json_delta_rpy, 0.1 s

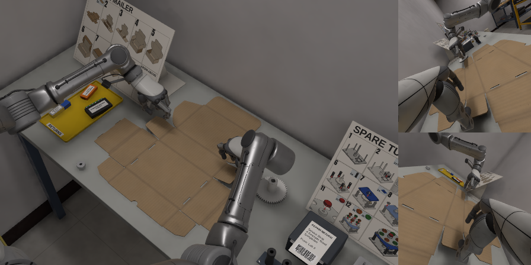R 753 -154 59, 4 20 -98, 18 96 21, 27, tips 15 20 122, 17 81 123, 7 47 80, -11 43 71. L 755 151 60, 4 -20 -98, -17 96 -21, 27, tips 15 -21 122, 17 -81 123, 7 -46 80, -11 -43 71. Base. Camera 61 -630 1202, 49 42 -76, 65 -76 0

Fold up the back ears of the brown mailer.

{"left": {"position": {"x": 0.7, "y": -0.6, "z": 0.0}}}
